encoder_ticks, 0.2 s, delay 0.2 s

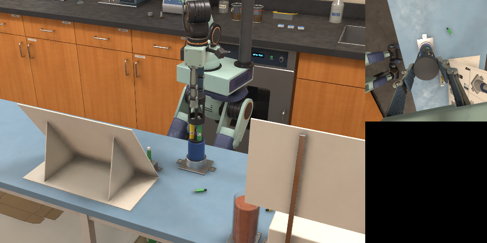R joints -4 33 42 78 -22 77 -63, 494 285 1068, 0 0 -100, 94 34 0, 56. Torso joints 337. Camera 1574 1042 1691, -70 -53 -48, -60 80 -1
1997,2428,2527,2941,1793,2920,1331,56,337

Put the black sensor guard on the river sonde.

1997,2431,2524,2956,1790,2902,1335,46,337
